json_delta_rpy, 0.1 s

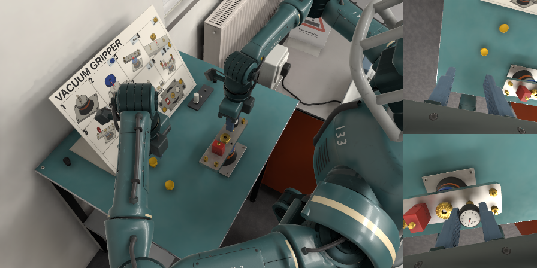R 383 -17 118, 0 0 -100, 17 -99 0, 28. L 434 251 221, 0 0 -100, 9 -100 0, 44. Base. Camera 120 498 892, 33 -46 -82, -81 -59 1

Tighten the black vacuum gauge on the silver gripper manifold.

{"right": {"rotation": {"roll": 0.0, "pitch": 0.0, "yaw": -9.1}, "grip": 0.20}}
